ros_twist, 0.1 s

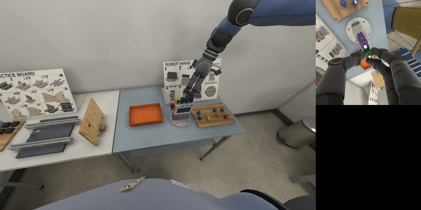R 571 -117 237, -22 32 -92, -94 18 28, 6, tips 0 -19 176, 15 16 179, -15 3 175. Base. Camera 134 2 613, 65 6 -75, 9 -100 0

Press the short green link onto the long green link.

twist: {linear: {x: -0.001, y: -0.002, z: -0.014}, angular: {x: 0.00, y: 0.00, z: 0.00}}
gripper: {position: 0.000}
thumb: {thumb_x: 0.000, thumb_y: 0.000, thumb_z: 0.000}
index: {index_x: 0.000, index_y: 0.000, index_z: 0.000}
middle: {middle_x: 0.000, middle_y: 0.000, middle_z: 0.000}
cmd_vel: {linear: {x: 0.000, y: 0.000}, angular: {z: 0.00}}
